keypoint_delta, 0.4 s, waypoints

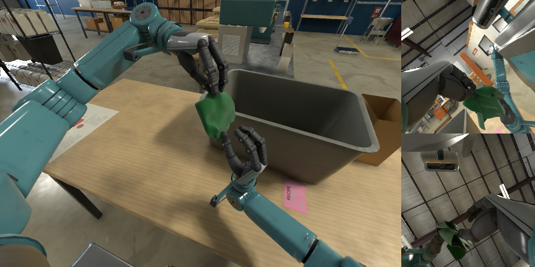R 70 243 263, -49 -75 45, 54 -67 -51, 31, tips 15 24 124, 21 69 125, 4 70 125. L 28 155 311, 48 77 -41, -59 64 49, 0, tips 15 -40 125, 24 -52 126, 4 -51 125. Head 22 42. Camera 582, 0 67 74, 100 0 0

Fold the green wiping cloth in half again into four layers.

R490504508500501501500501501t499500500i500500500m500500500 L500500500t503470486i495519491m501509495 E499500
